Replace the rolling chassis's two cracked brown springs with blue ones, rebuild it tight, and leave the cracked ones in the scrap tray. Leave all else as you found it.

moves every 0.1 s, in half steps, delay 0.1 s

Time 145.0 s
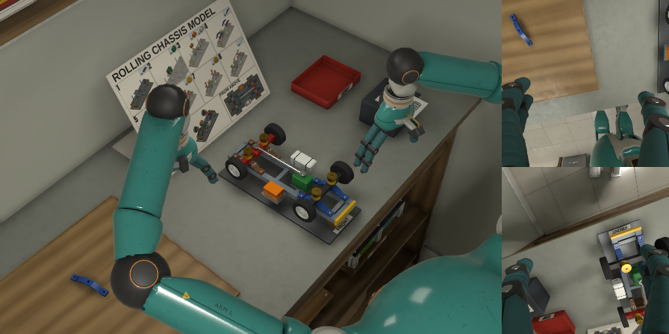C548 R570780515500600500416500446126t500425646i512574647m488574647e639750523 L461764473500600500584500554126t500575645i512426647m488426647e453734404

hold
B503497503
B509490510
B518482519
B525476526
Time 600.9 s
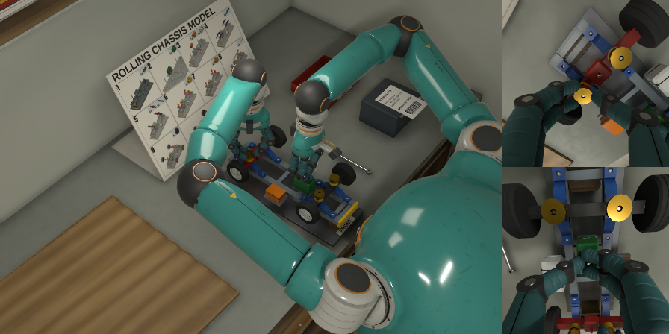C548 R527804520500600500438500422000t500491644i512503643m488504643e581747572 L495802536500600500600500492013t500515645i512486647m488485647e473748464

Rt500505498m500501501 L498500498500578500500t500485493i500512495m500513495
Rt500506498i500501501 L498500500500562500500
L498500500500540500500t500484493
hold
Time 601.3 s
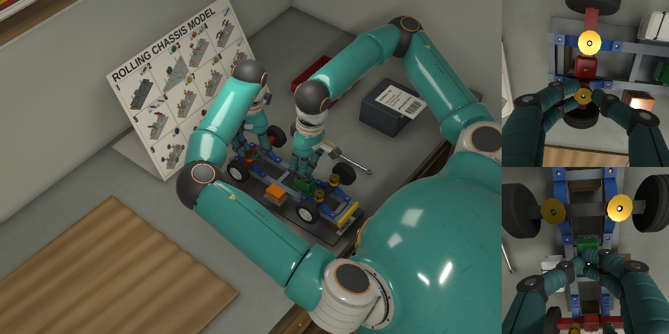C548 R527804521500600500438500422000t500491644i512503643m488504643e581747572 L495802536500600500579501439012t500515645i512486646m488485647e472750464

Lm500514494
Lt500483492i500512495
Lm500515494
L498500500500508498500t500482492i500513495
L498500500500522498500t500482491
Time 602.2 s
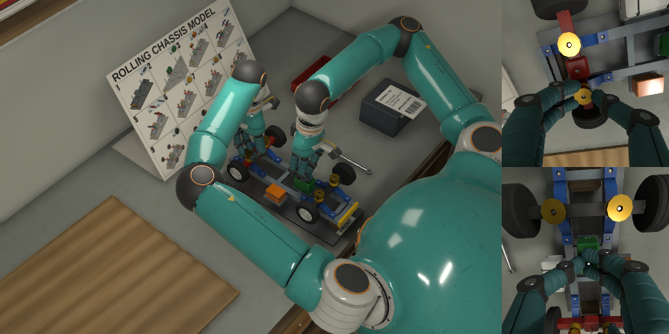C548 R527804521500600500438500422000t500491644i512503643m488504643e581747572 L495802535500600501553500415012t500515645i512486646m488486646e472751464

L496500500500562500500
L498498500500548500500
L498498500500530500500
L498500500500514500500
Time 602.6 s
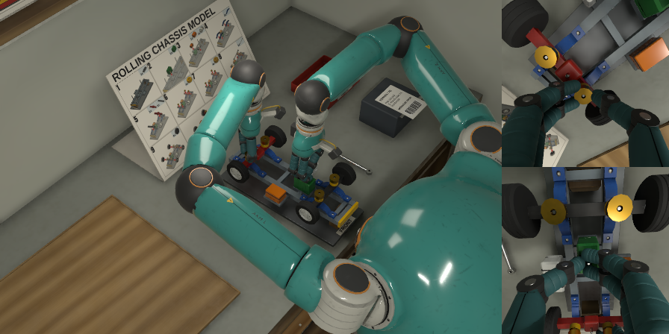C548 R527804521500600500438500422000t500491644i512503643m488504643e581747572 L494802535500600500511500401012t500515645i512486646m488486646e472752464

Rt500506498i500501501
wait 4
L500498500
hold
hold
L498496500t500490496i500508497m500508497
L498494500t500499500i500501500m500501500
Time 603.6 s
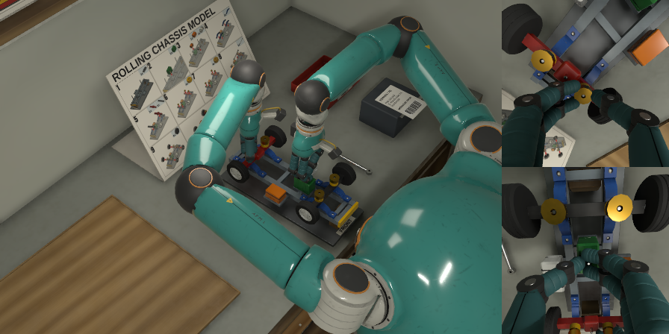C548 R527804521500600500438500422000t500491644i512503643m488504643e581747572 L494802535500600501505501400012t500515645i512486646m488486646e472752464

L500488500500492500500t500502500i500499500m500499500
L500484500500480500500t500503500i500498500m500497500
L500486500500454500500t500503499i500497499m500497499
Rt500505498i500502501 L498494500500428500500t500503500i500495500m500495500e504484500
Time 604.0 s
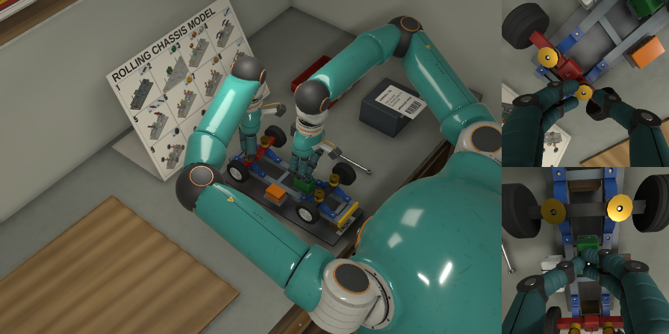C548 R527804521500600500438500422000t500491644i512503643m488504643e581747572 L495800535500600501516501401017t500518645i512484647m488484647e472751464

L498498502500408500500t500503500
L500500502500396498500i500497500
L502508500500392498500
L500506502500398500500t500501500m500499500
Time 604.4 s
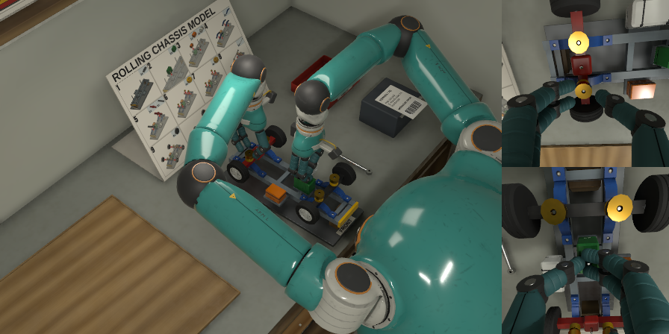C548 R527804521500600500438500422000t500491644i512503643m488504643e581747572 L495799535500600500576500435024t500521645i512480647m488480646e473748464

Rt500506498i500501501m500500501 L498506502500420500500
L498510500500444500500
L498514500500472500500
L498514500
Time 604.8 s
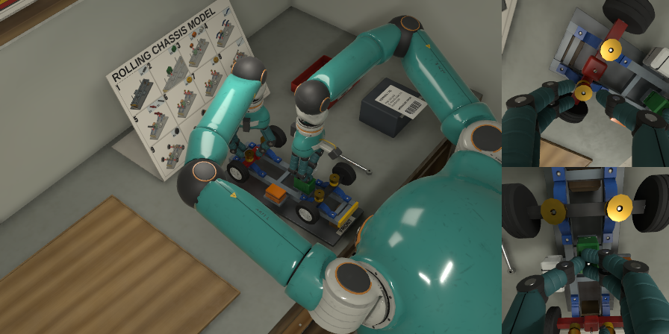C548 R527804520500600500438500422000t500491644i512503643m488504643e581747572 L495801536500600500598500482025t500522645i512479646m488479647e473748464

hold
Rt500505498i500502501m500501501 L498502502500500500500
Rm500502501
hold
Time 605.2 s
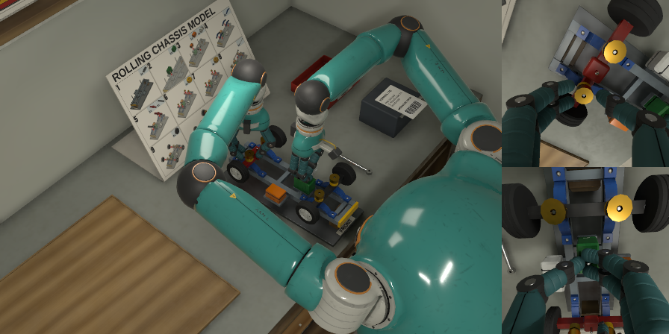C548 R527804520500600500438500422000t500491644i512503643m488504643e581747572 L495802536500600500599500484025t500522645i512479646m488479647e473749464

Rt500504499 Lt500492500i500510500m500510500
Rt500505498m500501501 Lt500472490i500520495m500511500
Rt500506498i500501501 Lt500472490
Lt500470485i500520492m500509499
Rm500500501 Lt500469482i500524489m500516496
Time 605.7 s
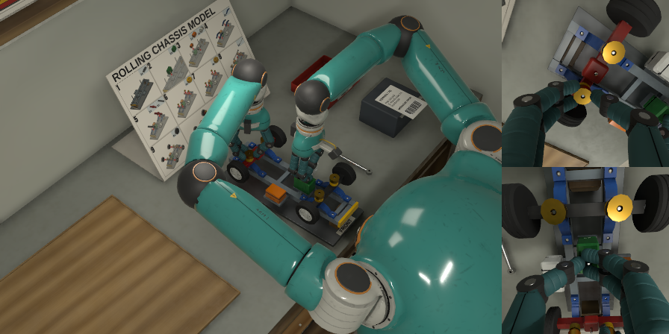C548 R527804521500600500438500422000t500491644i512503643m488504643e581747572 L495802536500600500599500483012t500514645i512485647m488483648e473749465

Lt500469480m500519495
Li500523490m500521495
Li500522490m500520494
Rt500505498i500502501m500501501 Lt500470481
Rm500502501
Rt500504499
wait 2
Rt500505498m500501501 L492502499500510498500
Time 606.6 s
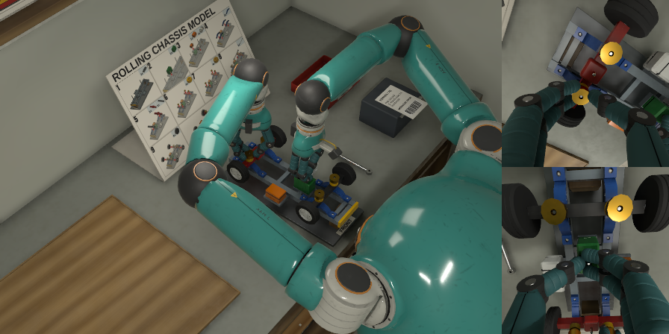C548 R527804521499600500438500422000t500491644i512504643m488504643e581747572 L496802536499600500599501483011t500512644i512486647m488482650e473749465

L494500500500520498500
L494500500500524500500
L494502502500524500500
L494502502500526500500
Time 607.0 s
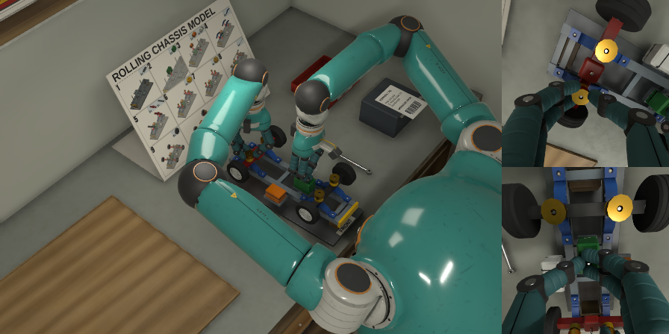C548 R527804521500600500438500422000t500491644i512504643m488504643e581747572 L496802536500600500596500471010t500511644i512486647m488482650e473749465

L494502502500526500500
L494500500500526498500
Rt500506498i500501501 L494500500500524498500
L494500502500514500500
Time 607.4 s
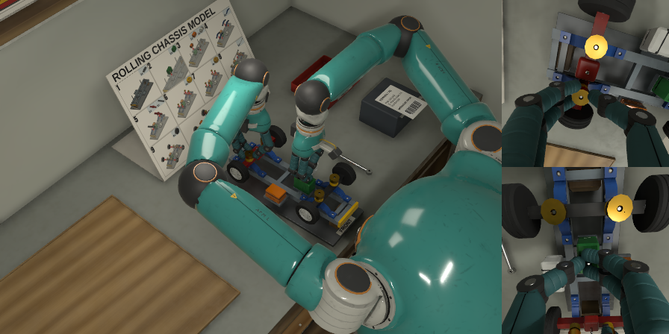C548 R527804521500600500438500422000t500491644i512503643m488504643e581747572 L496802536500600500589500454010t500511644i512487647m488482650e473750465

L494500502502506500500
hold
hold
L494502502500512498500
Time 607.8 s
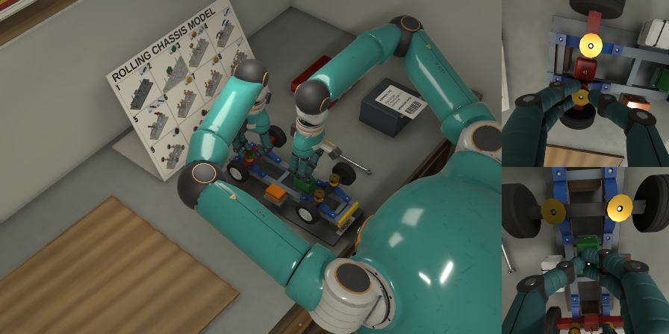C548 R527804521500600500438500422000t500491644i512503643m488504643e581747572 L496802536499600500585501448010t500511644i512487647m488482650e473750465

L494504502500524498500
L494504502500528500500
Rt500505498i500502501 L494502502500528500500e500496500
L494502502500528500500
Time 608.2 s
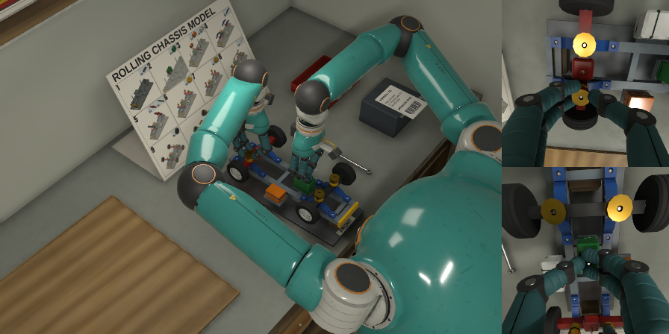C548 R527804521500600500438500422000t500491644i512503643m488504643e581747572 L496802536500600500578500437010t500511644i512487646m488482650e473750465

L494504502500528500500
L494502502500518498500
hold
hold
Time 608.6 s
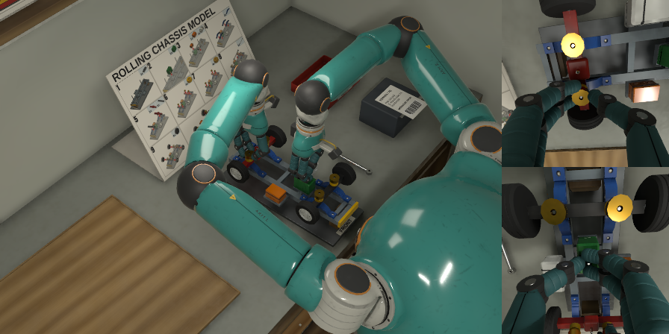C548 R527804521500600500438500422000t500491644i512503643m488504643e581747572 L496802535500600500566500425010t500511644i512487646m488482650e473750464

Rt500506498i500501501 L496504504500512500500
L496504504500524500500
L496502502500530500500
L496502502500530498500
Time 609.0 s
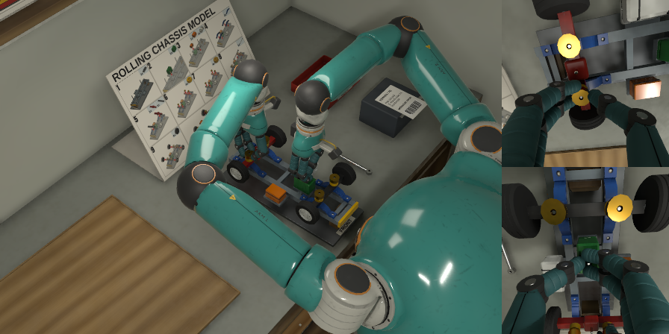C548 R527804520500600500438500422000t500491644i512503643m488504643e581747572 L496802535500600500559500419010t500512644i512487646m488482650e473750465

L494502504500530498500
L496502504500530500500
L496502504500530500500
L496504504500526498500
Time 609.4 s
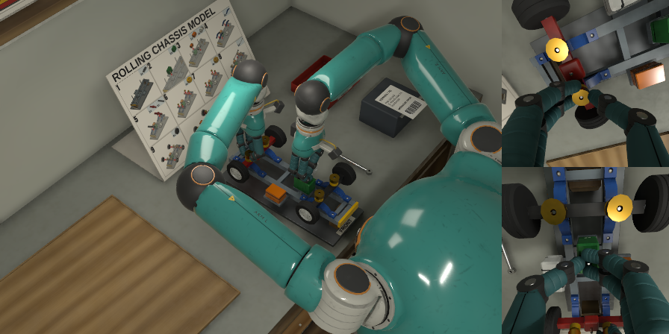C548 R527804520500600500438500422000t500491644i512503643m488504643e581747572 L495802535500600500541500409010t500512644i512487646m488482650e472751464

Rt500505498i500502501 L496504504500518498500
hold
hold
L496502504500510500500
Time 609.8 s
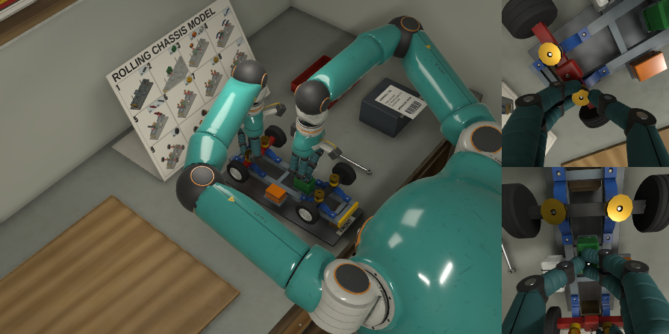C548 R527804520500600500438500422000t500491644i512503643m488504643e581747572 L495802535500600500529500404010t500512644i512487646m488482650e472751464

L496502504500520500500
Rt500506498i500501501m500501501 L496502504500526498500
L496504504500526498500
L496504504500526500500
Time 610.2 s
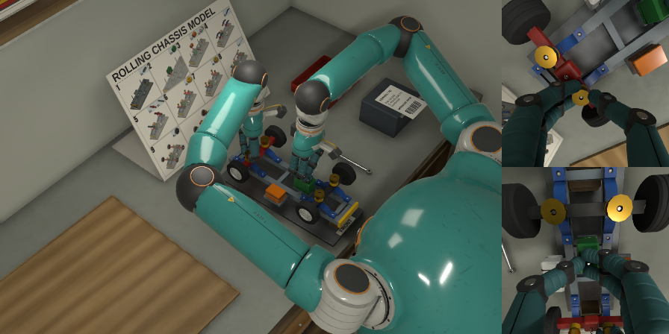C548 R527804520500600500438500422000t500491644i512503643m488504643e581747572 L495802535500600500518500402010t500512644i512487646m488482650e472751464

L498504504500524500500
hold
L498504504500506498500
hold
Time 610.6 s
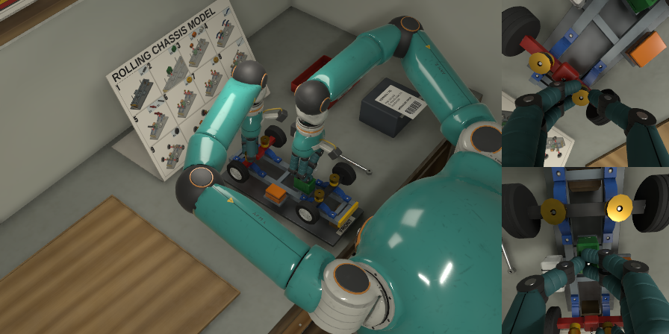C548 R527804520500600500438500422000t500491644i512503643m488504643e581747572 L495802535500600500504500400010t500512644i512487646m488482650e472752464

hold
Rt500505498i500502501 L496500504t500484492i500511496m500510497
L494498504500498500500t500501500i500501500m500501500
L494490504500494500500t500501500i500499500m500498500
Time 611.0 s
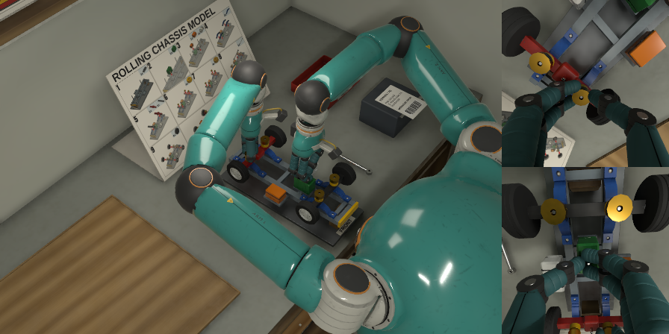C548 R527804520500600500438500422000t500491644i512503643m488504643e581747572 L495802535500600500504500400011t500512644i512486647m488482650e472752464

L494484502500484500500t500502500i500497500m500497500
L496484500500460500500t500501499i500496499m500496499
L498488500500432500500t500507499i500492499m500491498
L500496500500410500500t500506501i500495500m500495498
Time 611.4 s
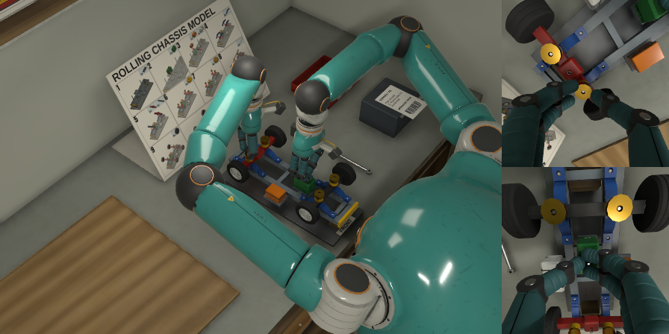C548 R527804521500600500438500422000t500491644i512503643m488504643e581747572 L494799535500600500526500403017t500515645i512483646m488479650e472750464

L500500502500396500500t500505501m500499498e504484500
L500502502500394498500m500503498
L500504502500400498500t500501500
L498510502500420500500t500501500m500502499
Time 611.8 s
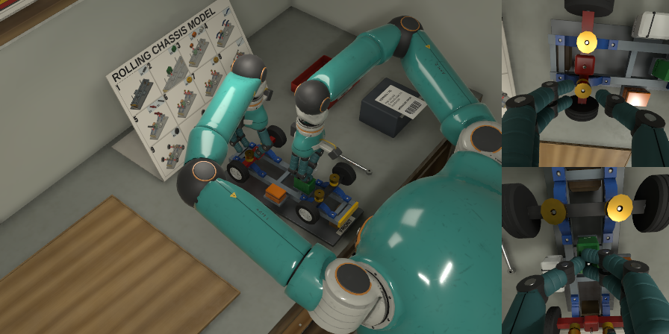C548 R527804521500600500438500422000t500491644i512503643m488504643e581747572 L495799535500600500585500448027t500521645i512479647m488477647e473747464

L500514502500444500500
L500514502500470500500m500501500
L498514500m500501500
L498510500
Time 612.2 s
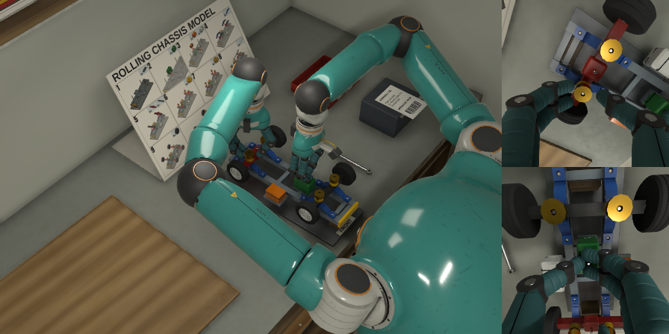C548 R527804521500600500438500422000t500491644i512503643m488504643e581747572 L495801536500600500598500481027t500522645i512479647m488478647e473748464

hold
hold
hold
Lt500480497i500519497m500512500
Lt500471490i500520495
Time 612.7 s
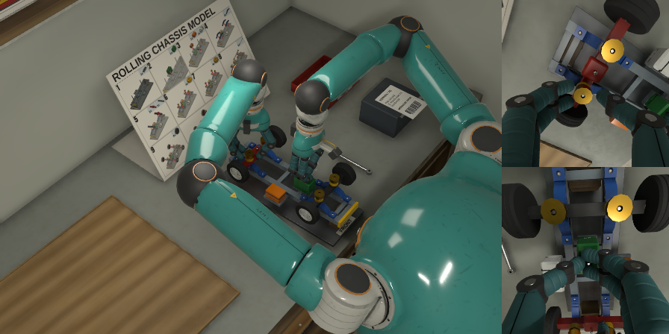C548 R527804521500600500438500422000t500491644i512503643m488504643e581747572 L495802536500600500598500480026t500522645i512479647m488479647e473748464

Lt500474490
Lt500468481i500523490m500512498
Lt500467478i500524490m500516496
Lt500467477
